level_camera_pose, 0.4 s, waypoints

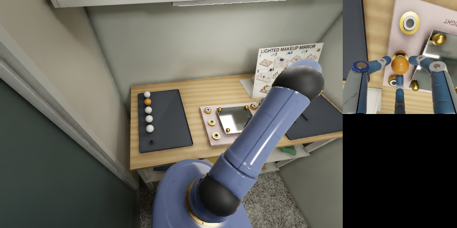R 508 634 475, 0 100 -1, -98 0 19, 43, tips 0 -30 147, 26 15 147, -26 15 146. Base. Camera 706, 0 80 60, 100 0 0
R627658369500600499402500519043t500500500i500500500m500500500 B500500500

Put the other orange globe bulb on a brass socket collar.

R627657369500600499402500519051t500496500i502502500m497502500
